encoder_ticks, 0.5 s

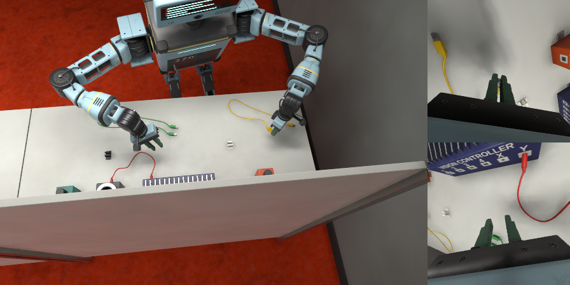R joints 120 72 -97 120 -87 62 -131, 473 -282 107, 26 34 -90, 1 -94 -35, 28. L joints 125 52 -108 99 -83 64 -102, 547 261 69, 14 -22 -97, 55 -80 26, 7. Torso joints 419. Base. Camera 1028 -226 1341, -37 14 -92, 30 95 3
3414,2869,947,3411,1055,2754,561,28,3465,2645,816,3173,1107,2775,893,7,419,0,0,2048

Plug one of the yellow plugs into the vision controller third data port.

3375,2745,954,3471,960,2609,798,31,3411,2613,865,3214,1146,2655,782,0,420,0,0,2048
